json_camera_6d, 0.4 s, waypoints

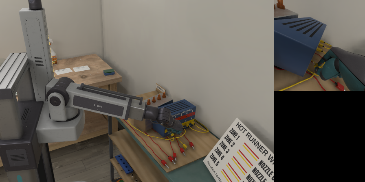R 202 243 1579, -14 73 67, 89 -20 40, 0, tips 17 43 121, 16 62 122, 7 33 70, -8 28 64, -17 31 56. Base. Camera 1884, 1 -88 -48
{"arm": {"position": [0.202, 0.243, 1.579], "rotation": [-0.430, -0.652, 0.624, 0.892, -0.201, 0.404], "gripper": 0.000, "thumb": [0.017, 0.043, 0.121], "index": [0.016, 0.062, 0.122], "middle": [0.007, 0.033, 0.070], "ring": [-0.008, 0.028, 0.064], "little": [-0.017, 0.031, 0.056]}, "base": [0.000, 0.000, 0.000]}

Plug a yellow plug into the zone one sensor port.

{"arm": {"position": [0.198, 0.245, 1.577], "rotation": [-0.490, -0.628, 0.605, 0.860, -0.231, 0.456], "gripper": 0.000, "thumb": [0.016, 0.060, 0.113], "index": [0.019, 0.043, 0.116], "middle": [0.007, 0.033, 0.069], "ring": [-0.008, 0.028, 0.063], "little": [-0.016, 0.031, 0.056]}, "base": [0.000, 0.000, 0.000]}
